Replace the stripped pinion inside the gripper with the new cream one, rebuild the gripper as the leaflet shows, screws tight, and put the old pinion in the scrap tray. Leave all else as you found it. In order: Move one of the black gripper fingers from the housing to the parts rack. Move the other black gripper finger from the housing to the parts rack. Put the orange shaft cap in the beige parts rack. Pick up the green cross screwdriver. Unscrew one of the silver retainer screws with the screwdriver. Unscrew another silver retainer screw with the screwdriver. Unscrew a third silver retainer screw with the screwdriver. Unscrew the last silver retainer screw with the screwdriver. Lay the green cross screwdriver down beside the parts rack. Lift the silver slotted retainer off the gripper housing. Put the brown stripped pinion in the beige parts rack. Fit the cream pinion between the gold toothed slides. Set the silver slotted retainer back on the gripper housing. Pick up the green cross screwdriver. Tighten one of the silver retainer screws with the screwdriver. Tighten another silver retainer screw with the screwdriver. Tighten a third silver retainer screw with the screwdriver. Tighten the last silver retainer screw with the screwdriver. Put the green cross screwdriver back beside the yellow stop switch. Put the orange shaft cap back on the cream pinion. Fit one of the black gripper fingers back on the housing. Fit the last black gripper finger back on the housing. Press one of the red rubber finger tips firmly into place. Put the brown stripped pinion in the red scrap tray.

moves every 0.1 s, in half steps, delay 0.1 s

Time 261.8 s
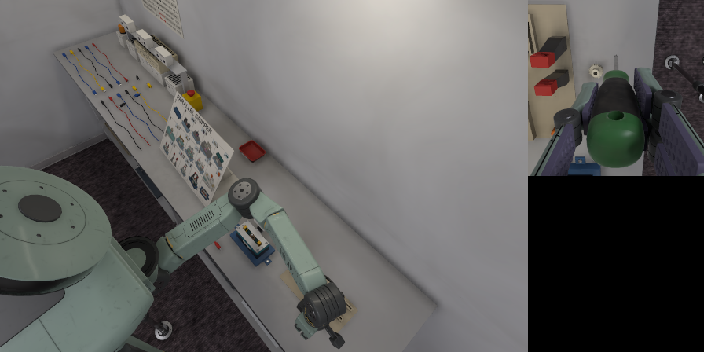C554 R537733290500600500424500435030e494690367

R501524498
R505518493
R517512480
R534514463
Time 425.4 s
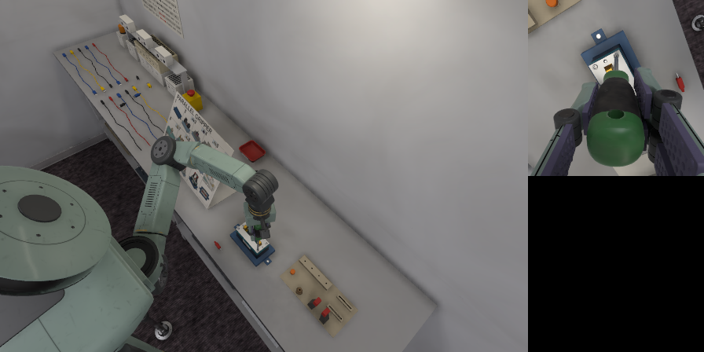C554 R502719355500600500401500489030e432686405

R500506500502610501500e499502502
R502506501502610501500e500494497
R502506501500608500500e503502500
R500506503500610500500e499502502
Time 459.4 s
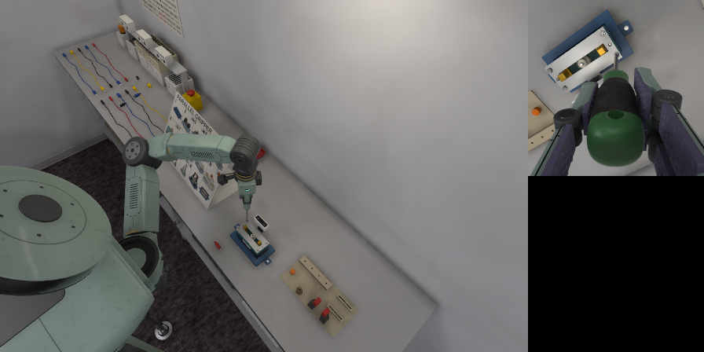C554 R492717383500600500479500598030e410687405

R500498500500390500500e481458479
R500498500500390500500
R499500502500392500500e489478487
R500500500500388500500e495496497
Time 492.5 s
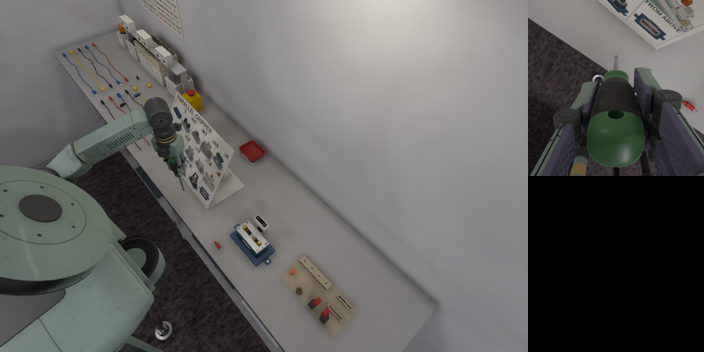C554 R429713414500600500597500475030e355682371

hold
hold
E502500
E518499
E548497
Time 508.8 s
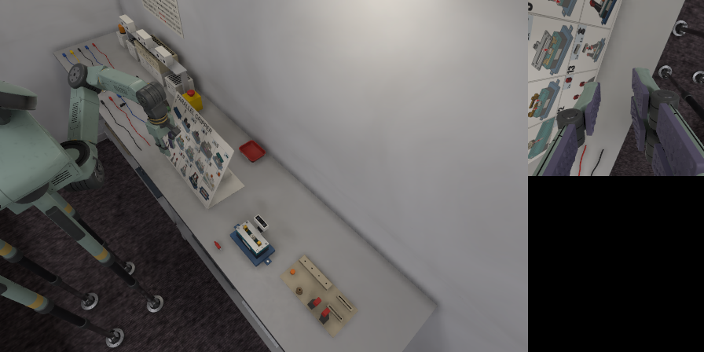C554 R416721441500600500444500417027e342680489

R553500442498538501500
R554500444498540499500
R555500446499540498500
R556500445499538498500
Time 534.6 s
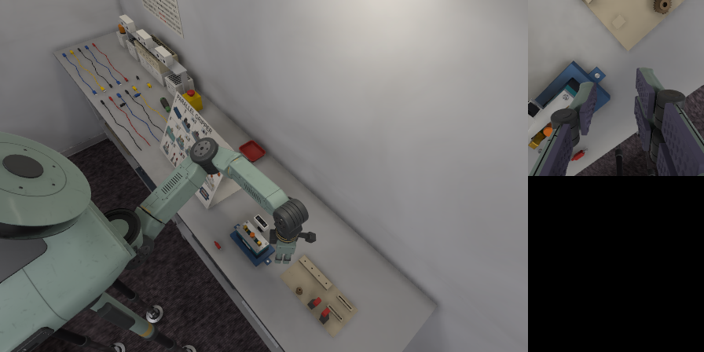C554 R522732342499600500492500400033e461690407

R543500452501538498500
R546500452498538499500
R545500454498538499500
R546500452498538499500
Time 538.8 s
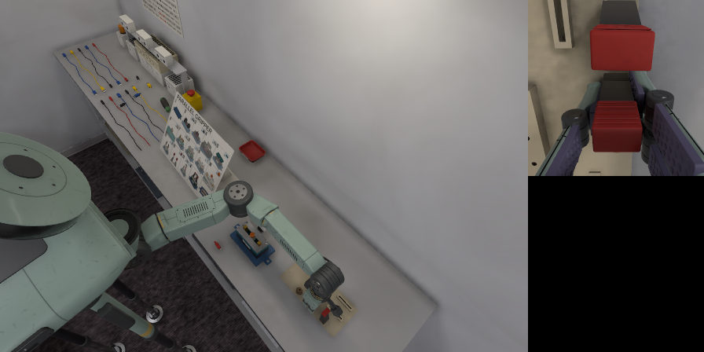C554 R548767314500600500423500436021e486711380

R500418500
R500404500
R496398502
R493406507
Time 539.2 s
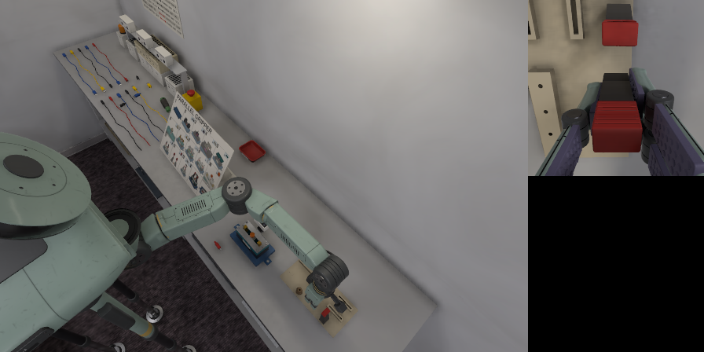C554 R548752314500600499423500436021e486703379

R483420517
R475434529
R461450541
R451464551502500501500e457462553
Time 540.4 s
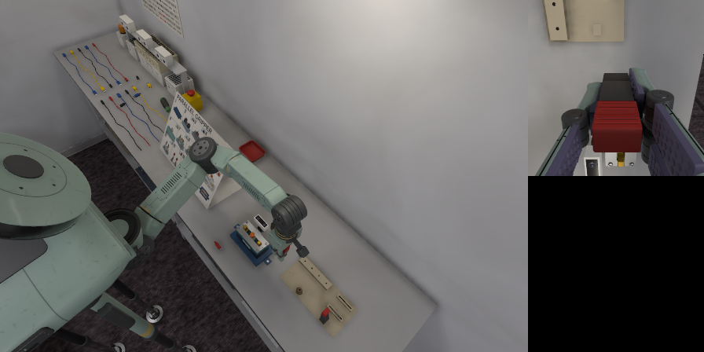C554 R519729346501600500423501436021e458690409

R422502582e395486555
R424500583e392492549
R425502582
R429504577e400508534
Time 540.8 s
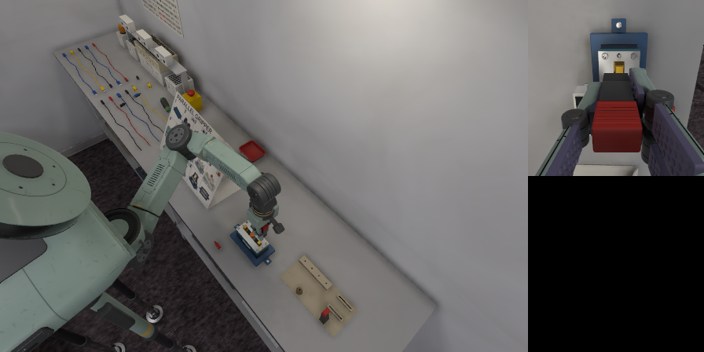C554 R503729363501600500423501436021e437689421

R443508560e410488520
R460510543e434488510
R479514522
R493518510
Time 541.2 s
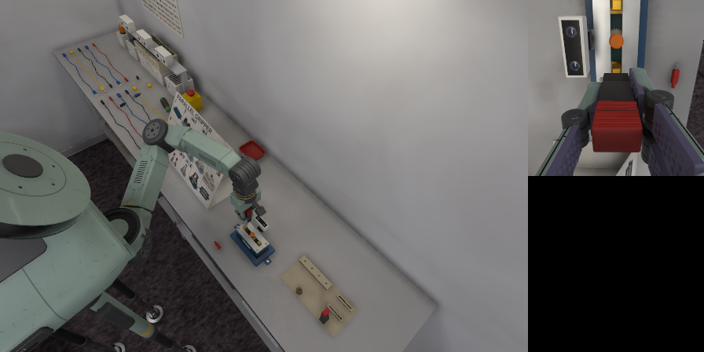C554 R491730376500600500423500436021e419689427

R499514502
hold
hold
hold
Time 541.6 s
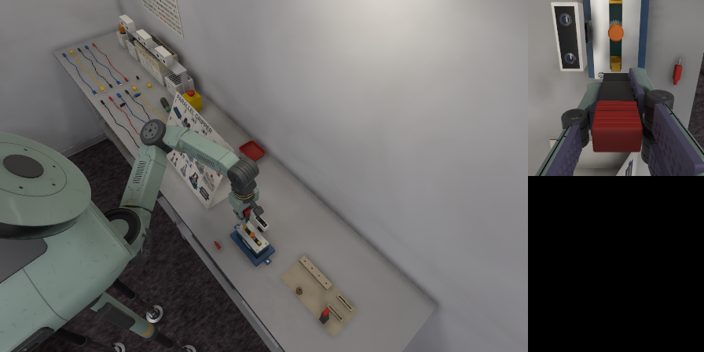C554 R490733377500600500423500436021e417690427

R500516500
R500532500500498500500
R500542500
R500542500
R500538500
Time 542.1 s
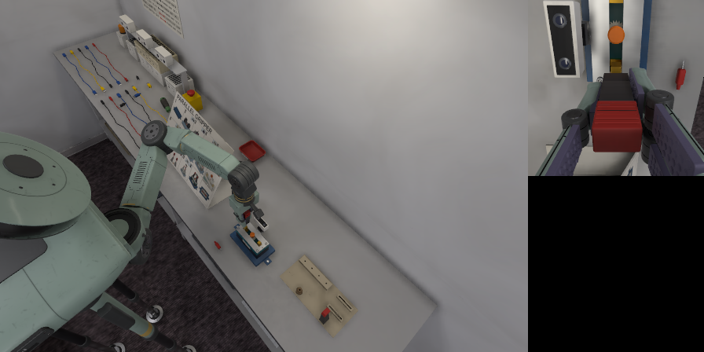C554 R490738377500600500424500435021e417692428

R500532500
R500518500
hold
hold
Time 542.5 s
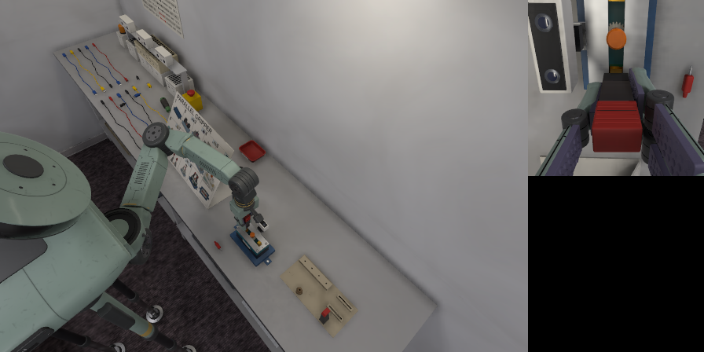C554 R490745377500600500424500435021e417695429

hold
R500502500
R499506502
R499512502
R500514500
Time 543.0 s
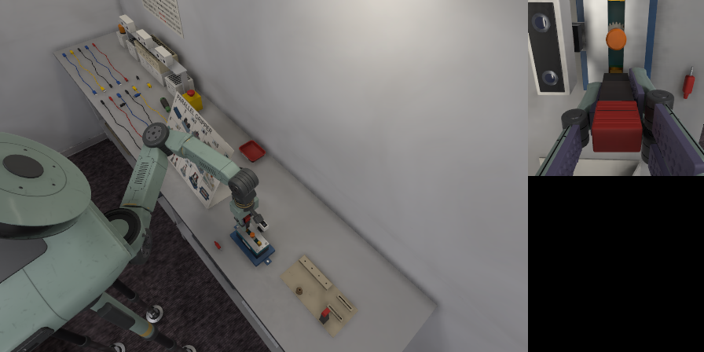C554 R490746377500600500424500435021e417696429

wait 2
R500500500
hold
R500502500
R500506500
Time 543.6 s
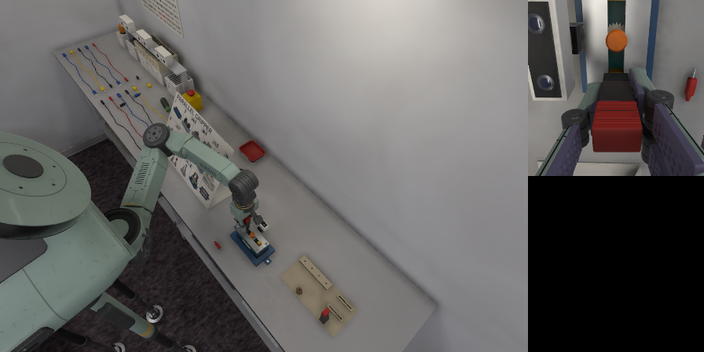C554 R490747377500600500424500435021e417697429

R500512500
R500516500
R500518500
R500516500
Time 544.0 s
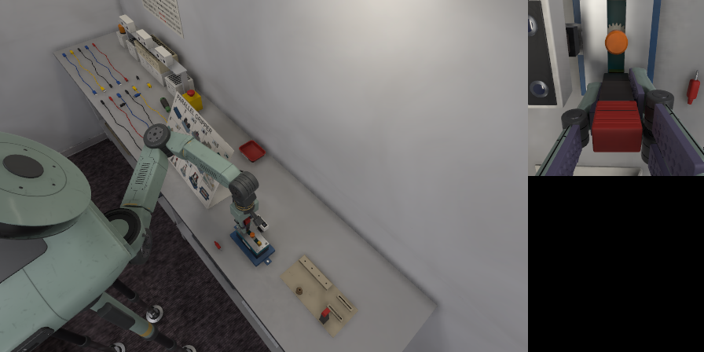C554 R490750377500600500424500435021e417698429

R500520500
R500522500
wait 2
R500514500
R500506500
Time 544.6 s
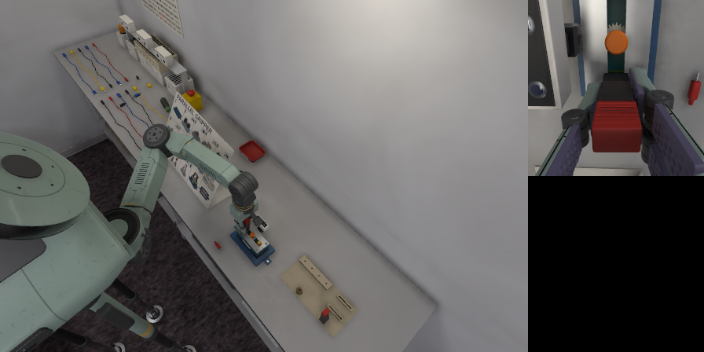C554 R490750377500600500424500435021e417698430

R500500500
R500494500500500500500
R500492500
hold
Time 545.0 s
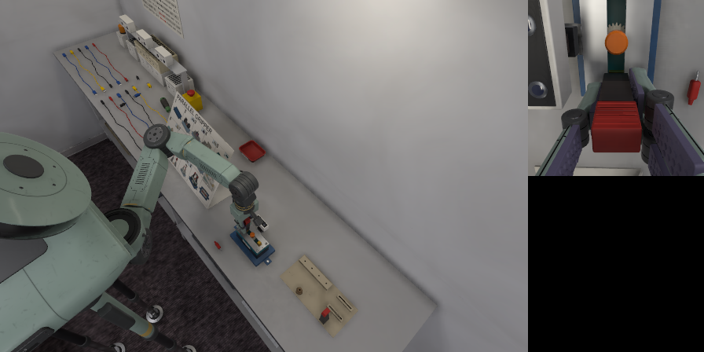C554 R490750377500600500424500435021e417698430

hold
R500498500
R500500500
hold
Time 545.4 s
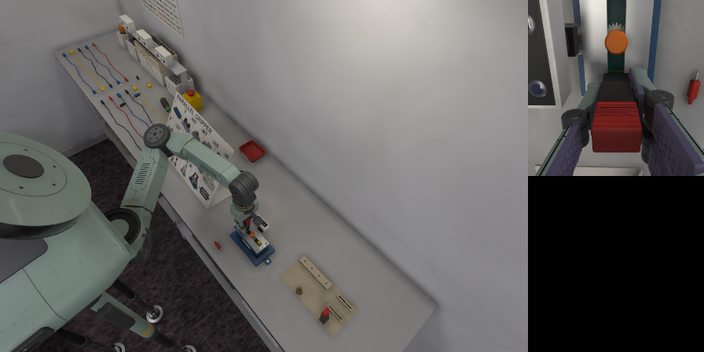C554 R490750377500600500424500435021e417698429

R500500500
hold
hold
R500500500500500500513
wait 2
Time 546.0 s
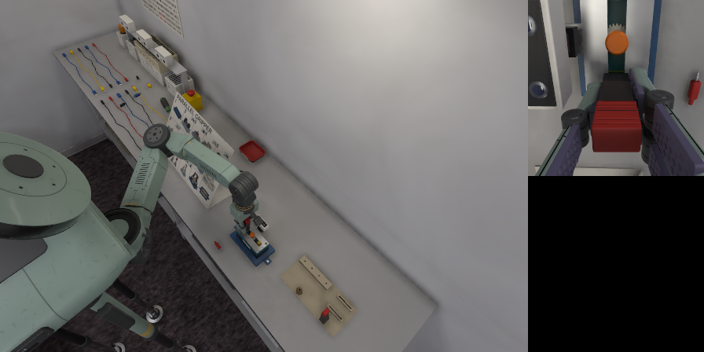C554 R490750377500600500424500435023e417698430

hold
hold
hold
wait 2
R500476500
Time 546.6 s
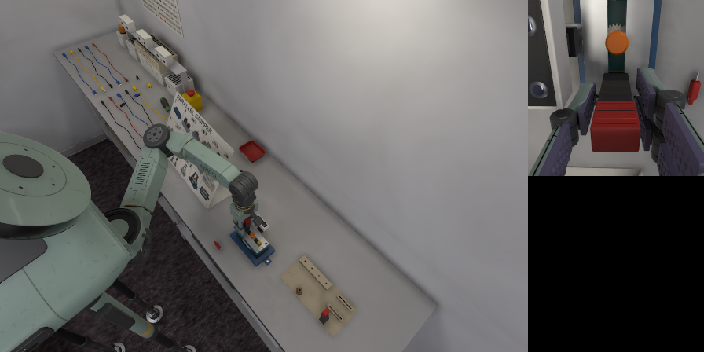C554 R490750377500600500424500435034e417698430

R500450500
R500432500
R501428498
R506434492
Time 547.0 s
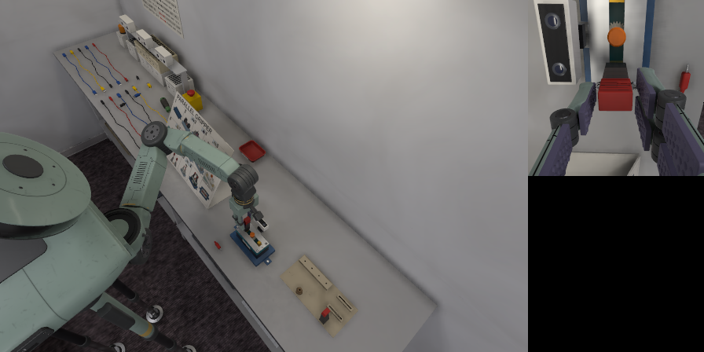C554 R490739377500600500424500435034e417694429

R514440483
R529452469
R541460456
R554476440
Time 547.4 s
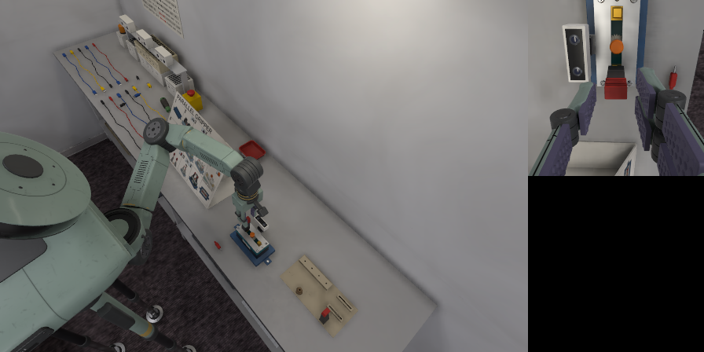C554 R494728373500600500424500435034e421686425

R565484429
R574492420
R575498418
R576500417
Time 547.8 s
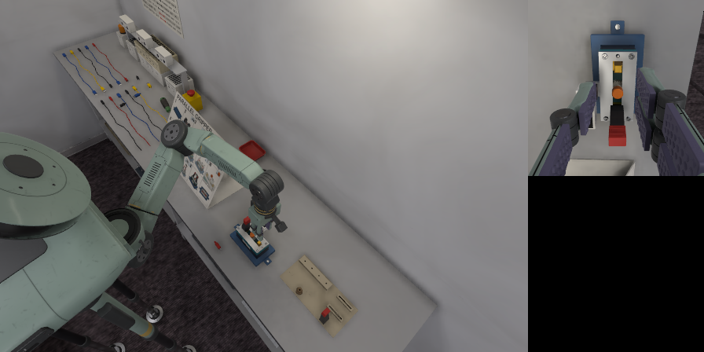C554 R508724358499600500424500435034e438681417

R576502417
R575500418
R575500418
R576500417
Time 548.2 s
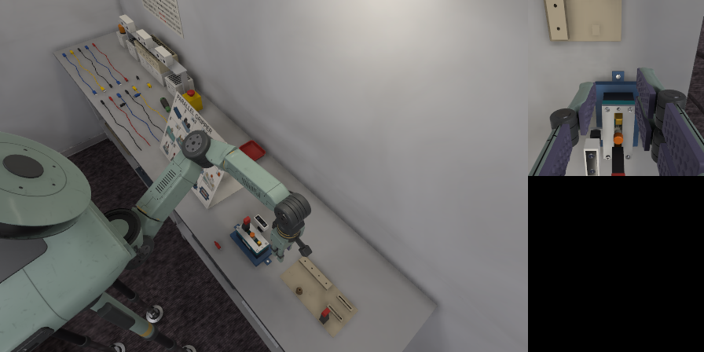C554 R523724340499600500424499435034e457678404

R577502415
R576502417
R577502419
R575504421
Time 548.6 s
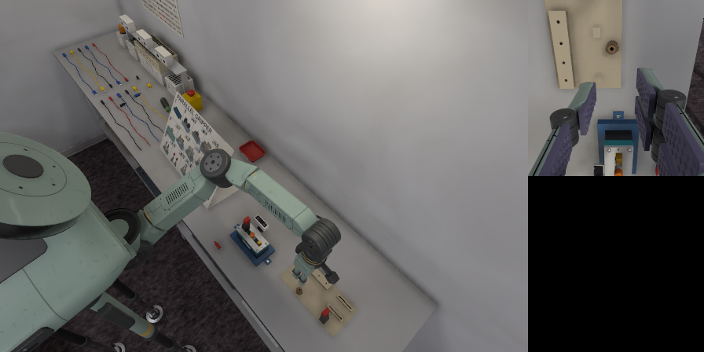C554 R539724323499600500424499435034e473679386

R574508420
R565518429
R556528442
R540538460
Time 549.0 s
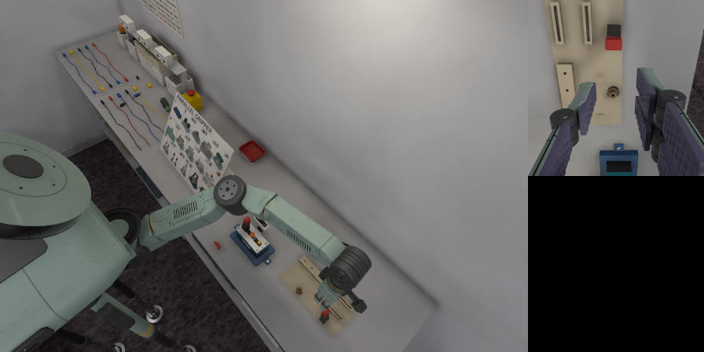C554 R553727307499600500424499435034e484682365

R527546475
R515556489
R507560497
R500560500
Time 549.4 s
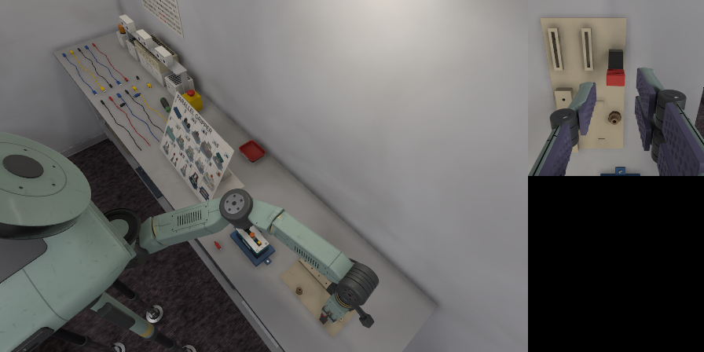C554 R558737302500600500424500435034e488688357

R499550502
R500530500
hold
R500500500
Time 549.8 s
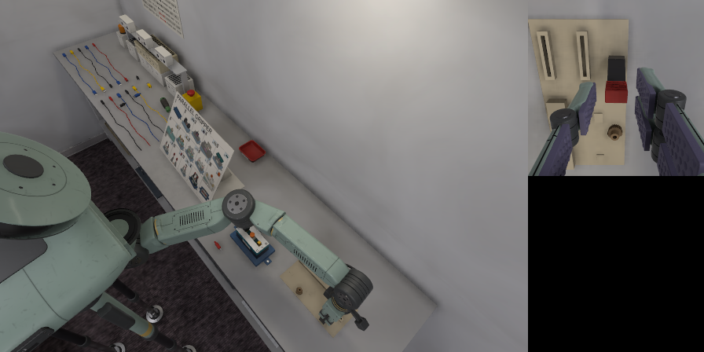C554 R558745302500600500424500435034e489692360

hold
R499504502
R497520500500504500500
R496538502500506500500
R499550502
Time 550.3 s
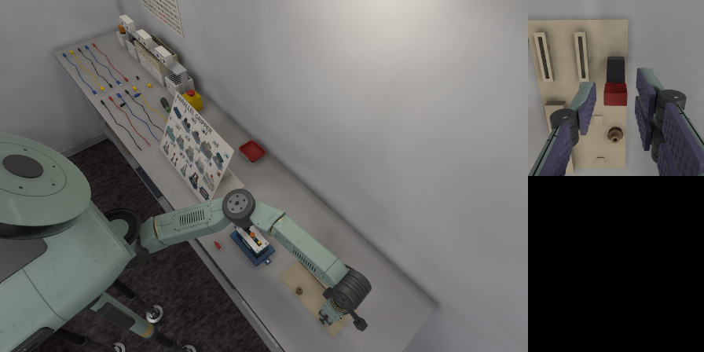C554 R557748302500600500423500437034e489693360

R500556500
R500558500
R500558500
R500550500
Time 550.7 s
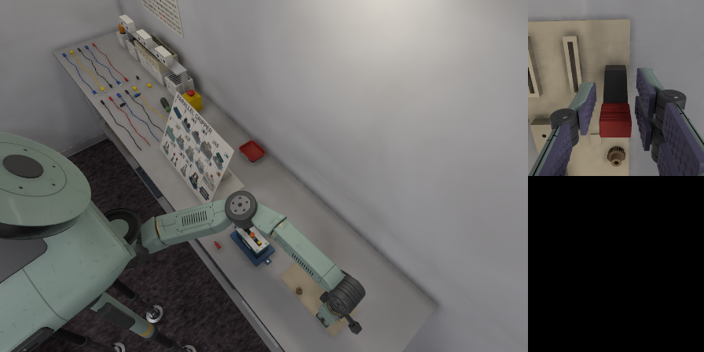C554 R557760302500600500422500437034e490698362

R500542500
R500524500
R500508500
hold
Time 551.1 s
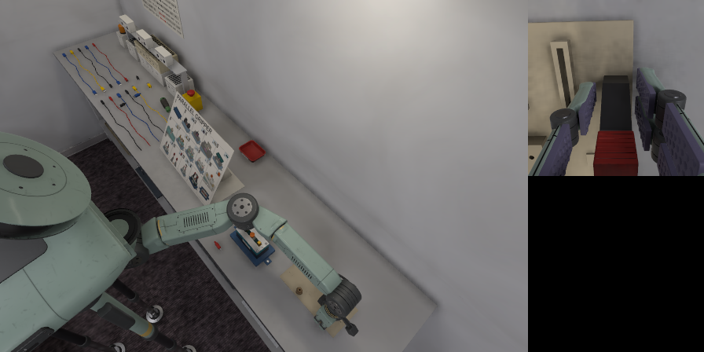C554 R557767302500600500422500437034e491702363

hold
R500500500500500500466
hold
hold
hold
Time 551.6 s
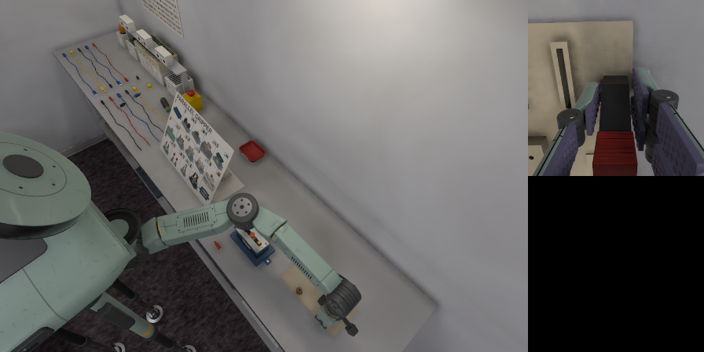C554 R557767302500600500422500437023e491702363

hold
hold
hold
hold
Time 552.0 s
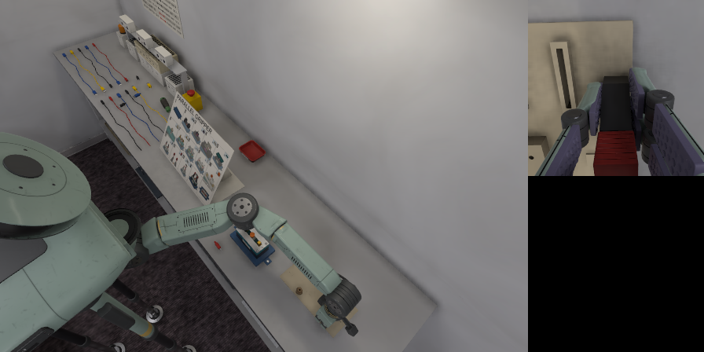C554 R557767302500600500422500437021e491702363

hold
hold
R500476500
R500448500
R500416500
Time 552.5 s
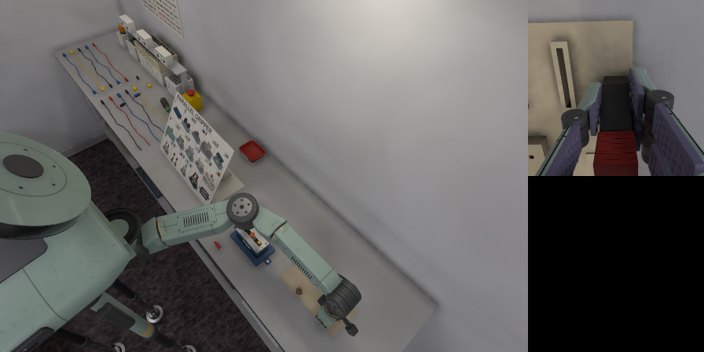C554 R557765302500600500422500437021e491702363

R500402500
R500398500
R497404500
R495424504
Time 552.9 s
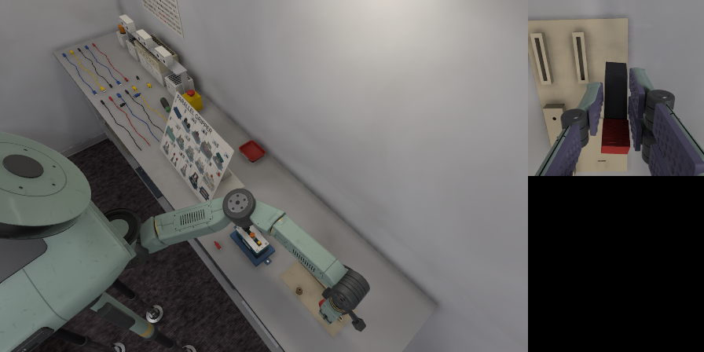C554 R557746302500600500422500437020e489693361

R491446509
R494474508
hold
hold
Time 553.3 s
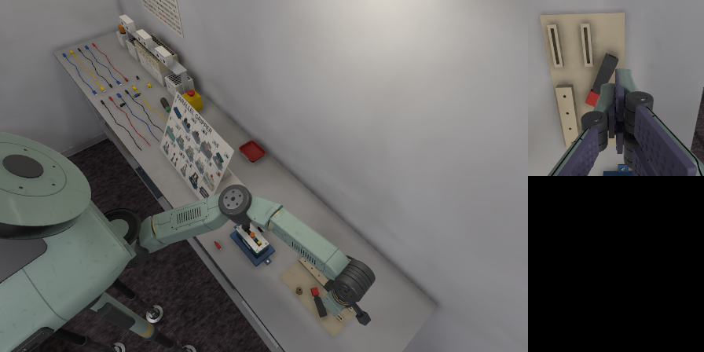C554 R556734303500600500422500437000e487687360

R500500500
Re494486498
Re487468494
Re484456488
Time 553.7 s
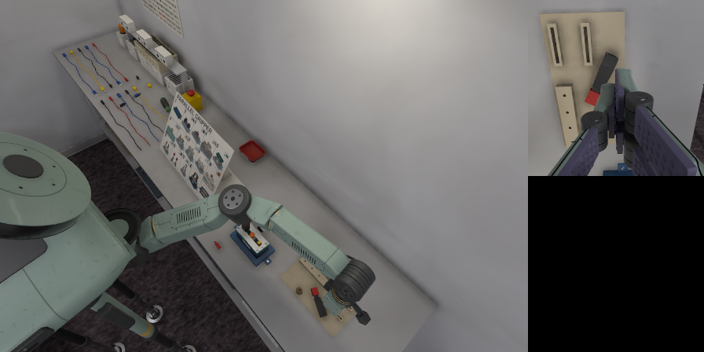C554 R556734303500600500422500437000e487686360

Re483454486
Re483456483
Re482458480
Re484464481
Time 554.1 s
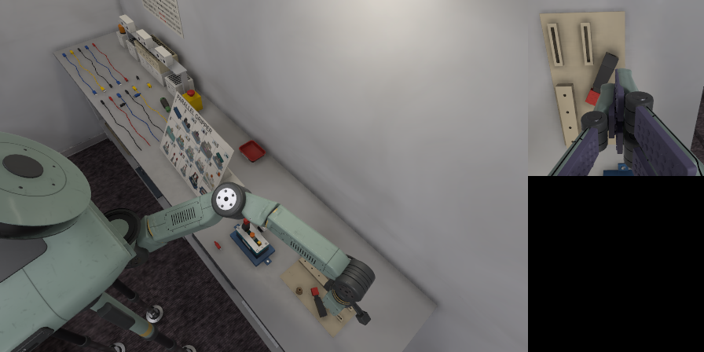C554 R556734303500600500422500437000e484677357

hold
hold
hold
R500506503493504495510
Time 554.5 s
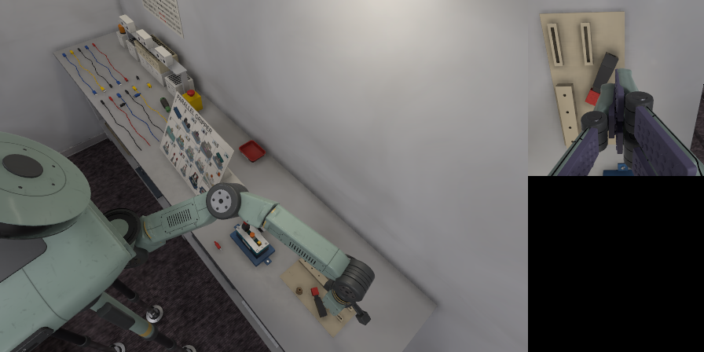C554 R556734303500600500422500437000e482673355

R499512504487508494509e495512548
R500516510480510491500e494524574
R500520510472514488507e491534589
R499522512470516486500e486542596
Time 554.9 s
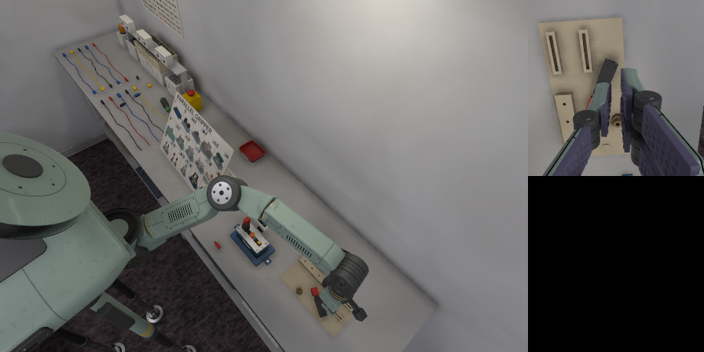C554 R556736304504600492419499441008e481675363

R499522512469516485509e486552593
R499520512469516485500e485564590
R499522512469516485505e484576584
R499522512469516485500e480574577
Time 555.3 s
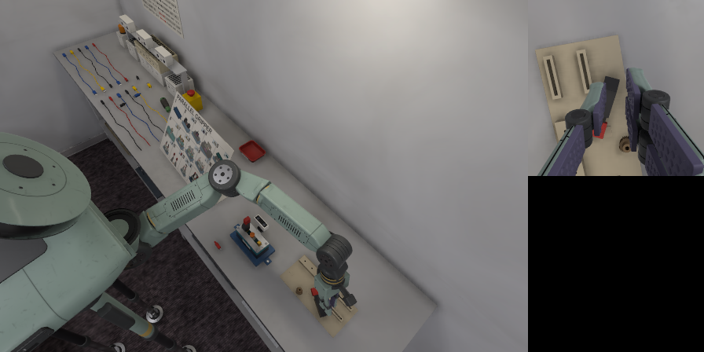C554 R556740306512595470413496452017e478685382

R499522512469516485506e477570567
R497520510469516485500
R497522510469516485506
R499520512470516484500
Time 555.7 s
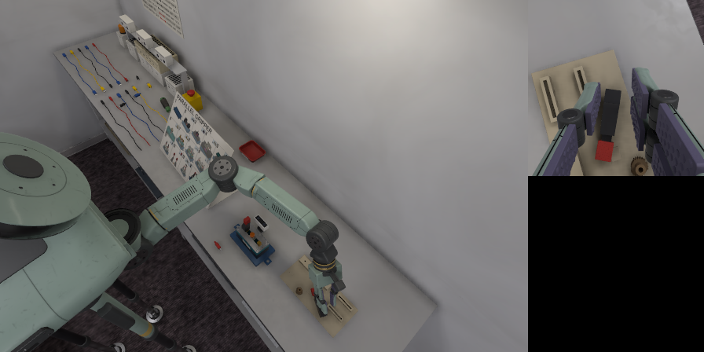C554 R556745309517584448407496463026e474700397

R499520512472516485503
R499514509478512489500
R499510504485508494500
R500504503491504496500
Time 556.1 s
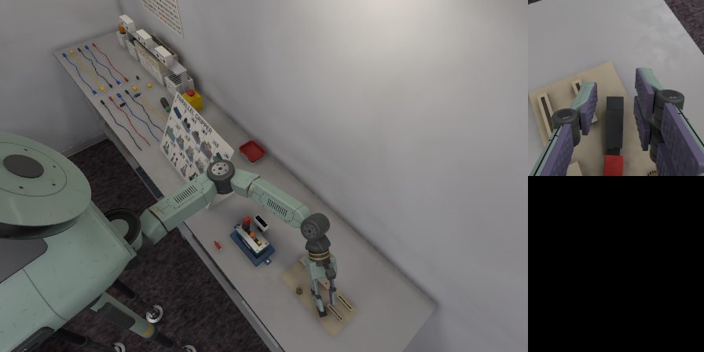C554 R555748311519570431404499473032e470715404

hold
hold
hold
R498502499
Re497444500
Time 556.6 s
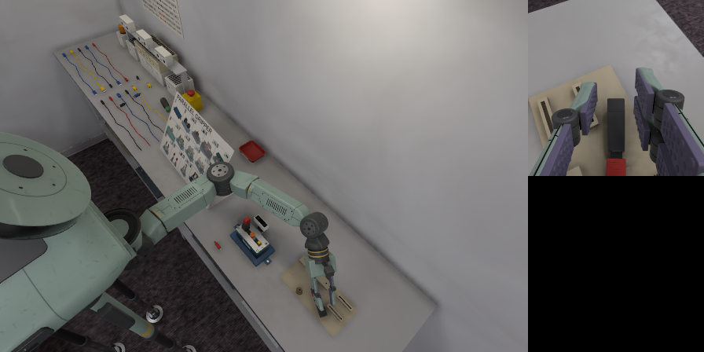C554 R555749311519567428403500475032e469719405

Re493410500
Re496406492
Re498420486
Re497422480
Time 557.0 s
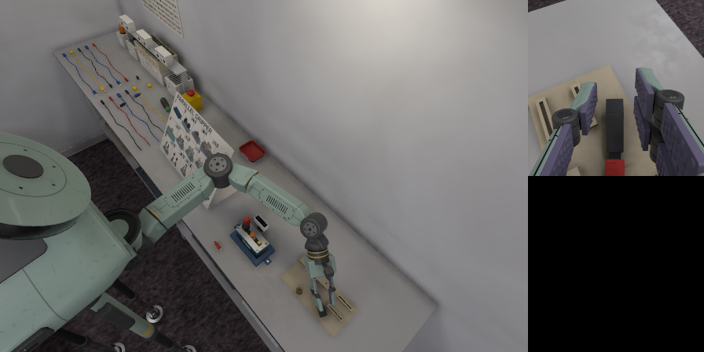C554 R555749311518567428403500475032e468705405

Re498424474
Re499428470
Re501434467
Re500438466
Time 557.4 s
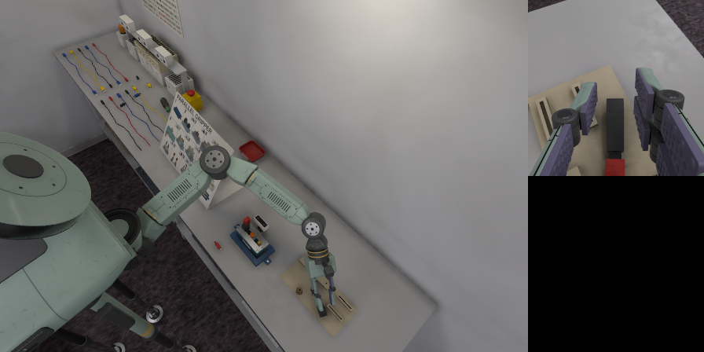C554 R555749311518567428403500475032e468689400

Re501442461
Re500444458
Re502450455
Re501462464
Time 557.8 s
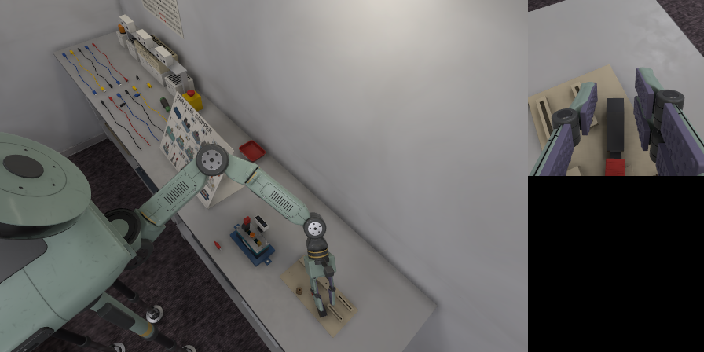C554 R555749311518567428403500475032e467677392

hold
R500500500
hold
hold
R500516500
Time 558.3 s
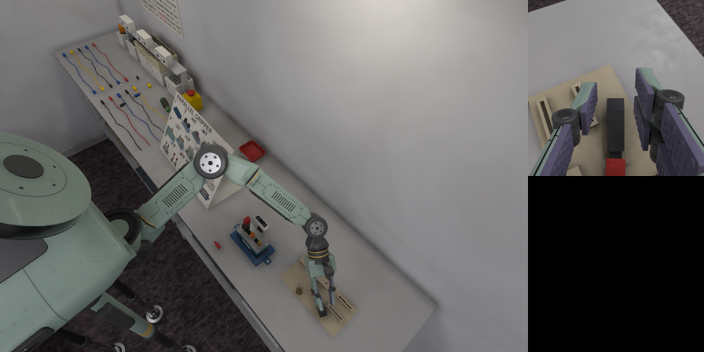C554 R555749311518567428403500475032e467672388

R500536500e510530517
R500552500e513546524
R500554500e513550524
R500552500e512550521
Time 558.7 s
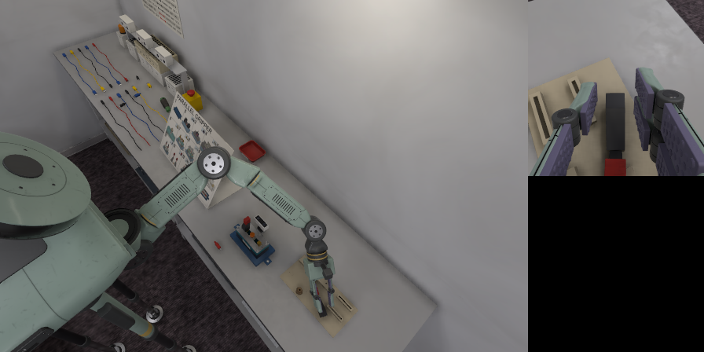C554 R555755311518567428403500475032e469678390

R500544500e511546520
R499536502e507536515
R499526502e505526511
R499514502e501512506
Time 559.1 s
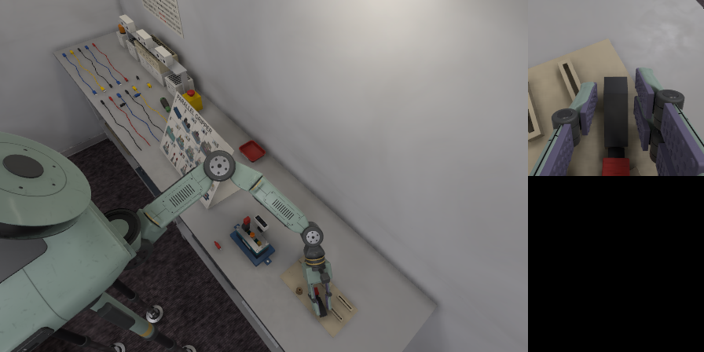C554 R555765311518567428403500475032e471687394

Re502504501
hold
hold
R500500500500500500467
hold
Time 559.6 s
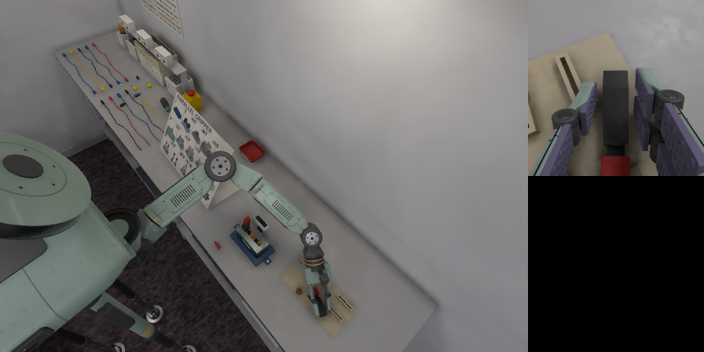C554 R555767312518567428403500475032e471689395

hold
hold
hold
hold
